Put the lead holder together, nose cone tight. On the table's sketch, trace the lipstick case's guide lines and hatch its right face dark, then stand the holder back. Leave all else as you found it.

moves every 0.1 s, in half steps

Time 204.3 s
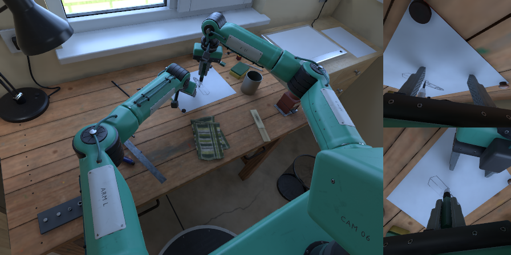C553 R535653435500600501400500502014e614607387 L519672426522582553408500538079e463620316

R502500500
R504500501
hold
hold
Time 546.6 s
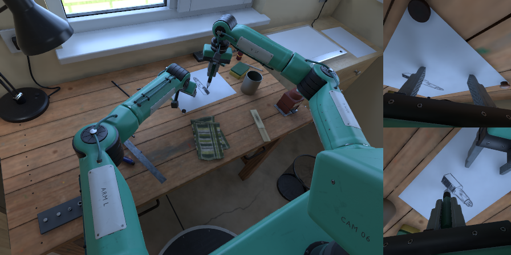C553 R545653435500600500400500502014e623608386 L519672426522582553408500538079e463619316

R486490488
R474492482
R478498485
R489502492
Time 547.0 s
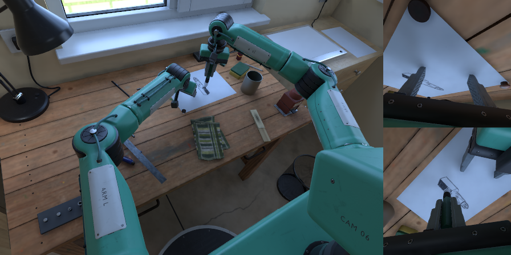C553 R541652433500600500400500502014e621607387 L519672426522582553408500538079e463619316

R497506495
R500508498
hold
R504502503
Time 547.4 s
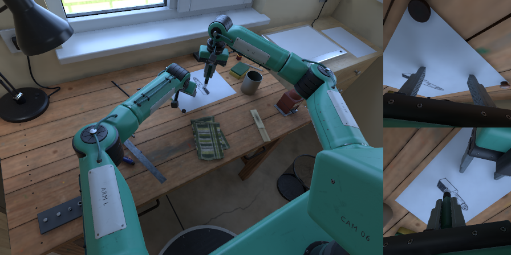C553 R541653433500600500400500502014e621608387 L519672426522582553408500538079e463619316

R507502505
R511502508
R513502508
R513502508
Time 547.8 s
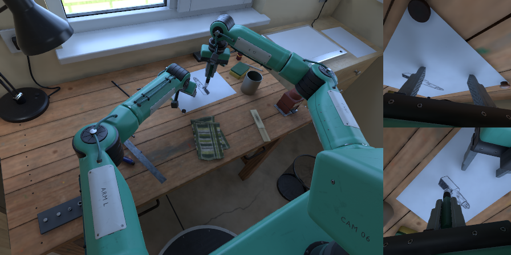C553 R543653434500600500400500502014e622608386 L519672426522582553408500538079e463619316

R511502508
R511504506
hold
R504502501
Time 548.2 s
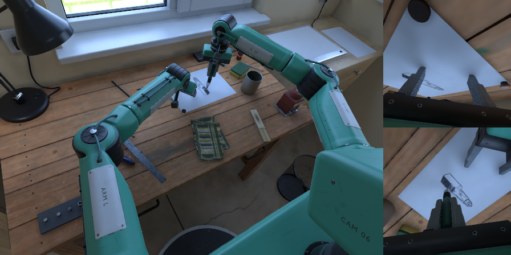C553 R544653435499600500400499502014e623608386 L519672426522582553408500538079e463619316

R500496500
R499490496
R486490486
R477492480
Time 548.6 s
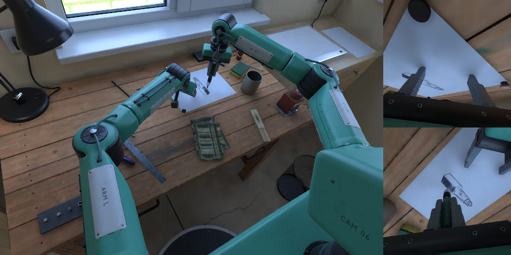C553 R544652435500600500400500502014e622607386 L519672426522582553408500538079e463619316

R480498485
R489502492
R498506498
R500506500
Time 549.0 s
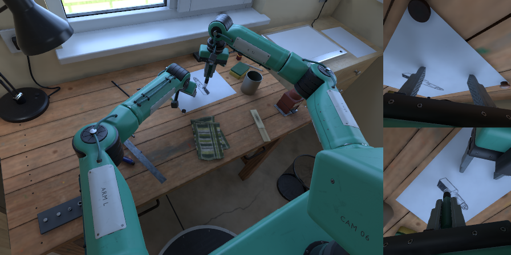C553 R541653433500600500400500502014e621608387 L519672426522582553408500538079e463619316

R500504500
R502502500
R506502503
R511502508
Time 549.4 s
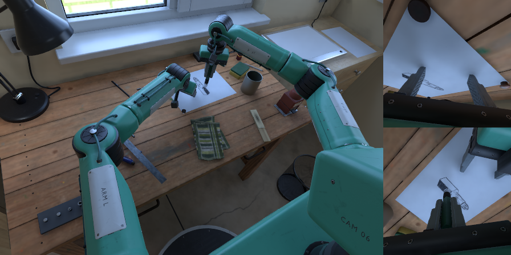C553 R541653433500600500400500502014e621608387 L519672426522582553408500538079e463619316

R511502508
R511502508
R511504508
R511504506
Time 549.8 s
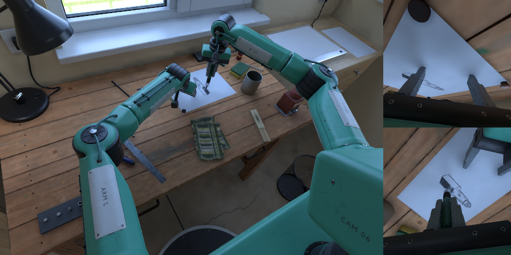C553 R544653435499600500400499502014e622608386 L519672426522582553408500538079e463619316

R508504503
R504502501
R502498498
R498492498
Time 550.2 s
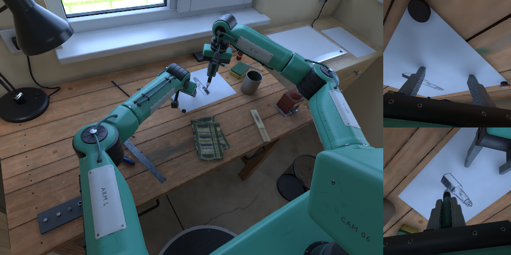C553 R544653436500600500400500502014e623608386 L519672426522582553408500538079e463619316

R485490490
R474492482
R478498485
R489502492
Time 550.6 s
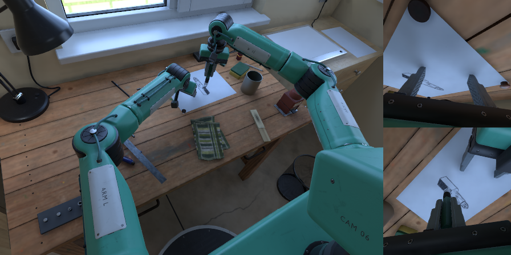C553 R541652433500600500400500502014e621607387 L519672426522582553408500538079e463619316

R499506496
R501506496
R500504498
R502502500
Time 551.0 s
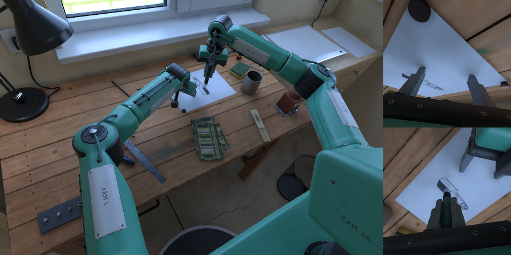C553 R541653433500600500400500502014e621608387 L519672426522582553408500538079e463619316

R507502505
R511502510
R513502510
R511502508
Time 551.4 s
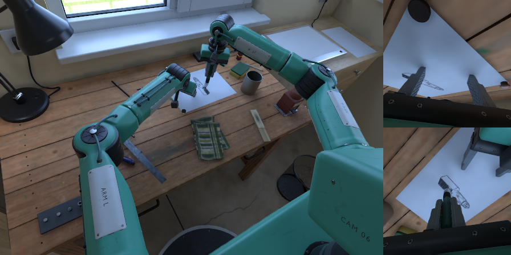C553 R542653435500600500400500502014e622608386 L519672426522582553408500538079e463619316

R511502506
R509502505
R508502503
R504500501
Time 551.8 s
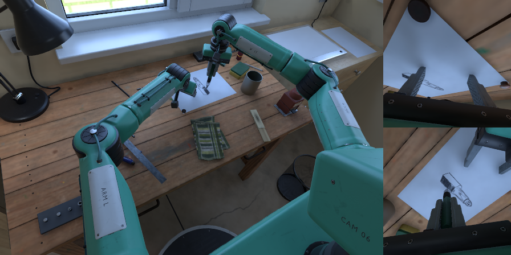C553 R544653436499600500400499502014e623608386 L519672426522582553408500538079e463619316

R500496500
R496490497
R484490487
R475494480
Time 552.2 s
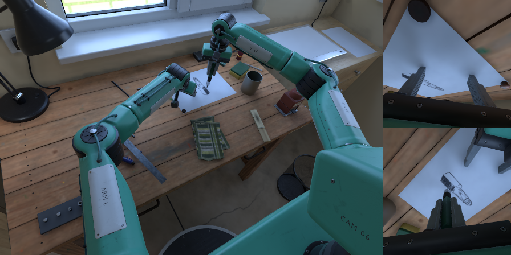C553 R543652435500600500400500502014e622607386 L519672426522582553408500538079e463619316

R480500483
R491502493
R498502498
hold
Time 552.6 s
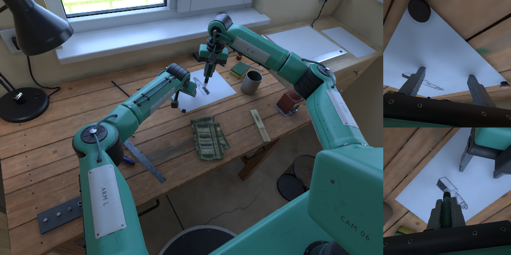C553 R541653433500600500400500502014e620608387 L519672426522582553408500538079e463619316

hold
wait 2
R500502498
R500506498
hold
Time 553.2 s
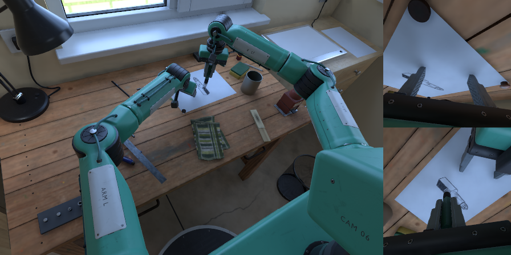C553 R541653433500600500400500502014e620608387 L519672426522582553408500538079e463619316

R502502500
R506502503
R509502507
R511504508
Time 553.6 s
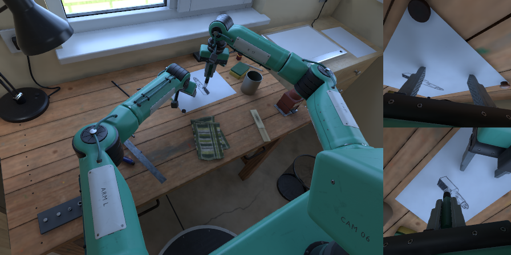C553 R542653434500600500400500502014e621608387 L519672426522582553408500538079e463619316

R511504508
R513504508
R513504508
hold
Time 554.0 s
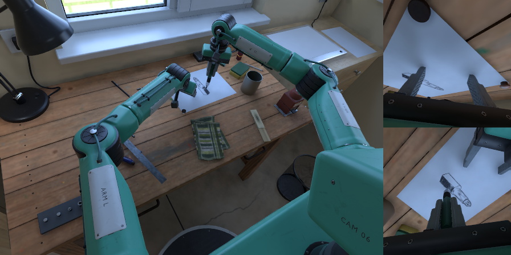C553 R544653436499600500400499502014e622608386 L519672426522582553408500538079e463619316

hold
R500498498
R497492495
R487490490
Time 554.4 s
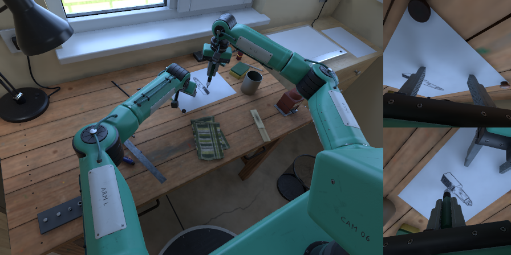C553 R544653436500600500400500502014e622608386 L519672426522582553408500538079e463619316

R476492482
R480498485
R489502490
R497506495
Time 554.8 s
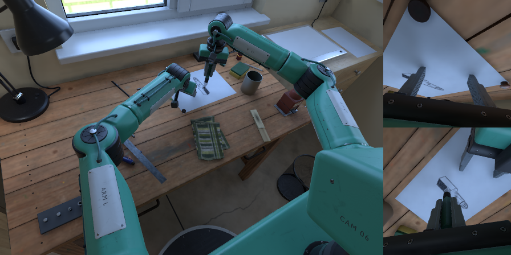C553 R541652434500600500400500502014e620608387 L519672426522582553408500538079e463619316

R498506498
R500504498
R502502500
R507502505
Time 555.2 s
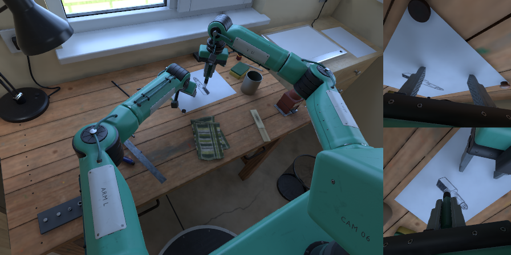C553 R541653434500600500400500502014e620608387 L519672426522582553408500538079e463619316

R511502508
R513502508
R513502508
R511504508
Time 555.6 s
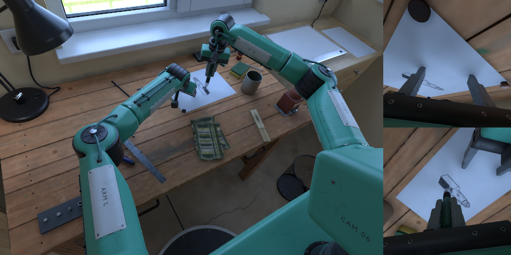C553 R543653435499600500400499502014e622608386 L519672426522582553408500538079e463619316

R509504507
hold
R504502501
R502498498
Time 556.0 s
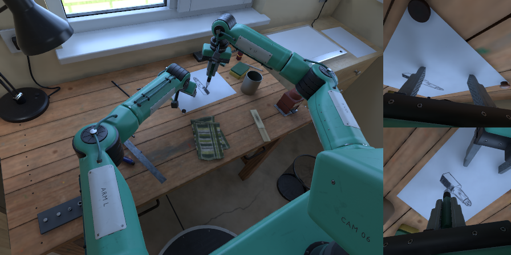C553 R544653436499600500400499502014e622608386 L519672426522582553408500538079e463619316

R498492498
R485490490
R477492480
R480498483
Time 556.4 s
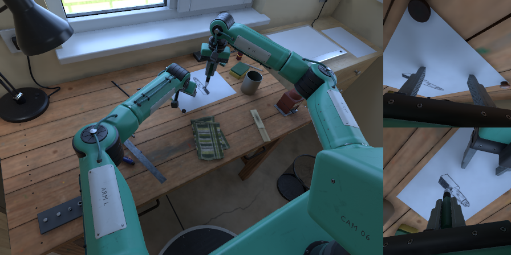C553 R542652434500600500400500502014e621607387 L519672426522582553408500538079e463619316

R491502491
R496506497
R498506500
R500504500
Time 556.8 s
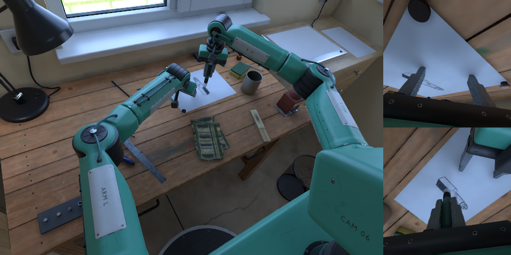C553 R540653434500600500400500502014e620608387 L519672426522582553408500538079e463619316

R504502499
R508502503
R511502506
R513502508
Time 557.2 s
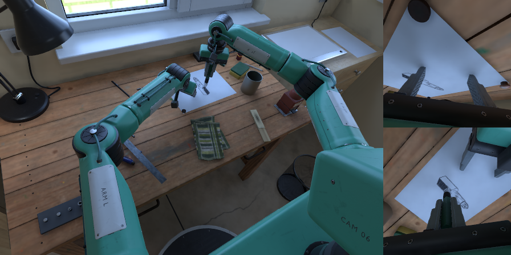C553 R541653434500600500400500502014e621608387 L519672426522582553408500538079e463619316

R513502508
R511502510
R511502508
hold
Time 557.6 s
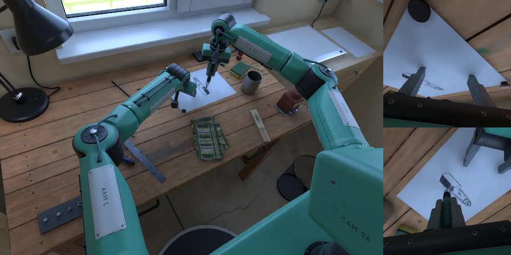C553 R544653436500600500400500502014e622608386 L519672426522582553408500538079e463619316

hold
R500496500
R496490497
R485490490
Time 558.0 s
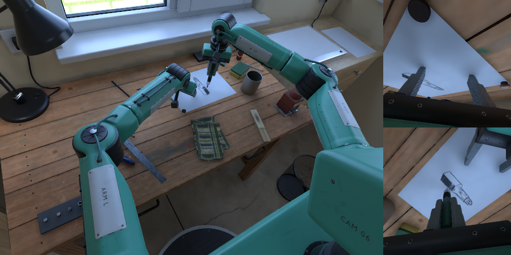C553 R544652436500600500400500502014e622608386 L519672426522582553408500538079e463619316

R476492482
R480498485
R489502490
R497506495
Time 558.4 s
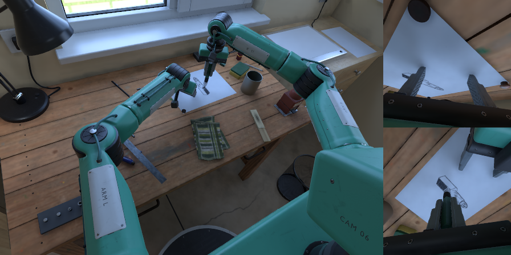C553 R540652434500600500400500502014e620608387 L519672426522582553408500538079e463619316

R498508498
R500504498
R502502500
R508502503
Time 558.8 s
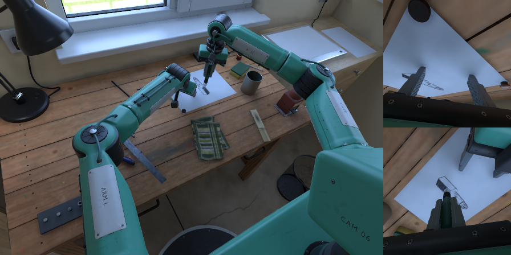C553 R540653434500600500400500502014e620608387 L519672426522582553408500538079e463619316

R511502506
R513502508
R513502508
R511502508
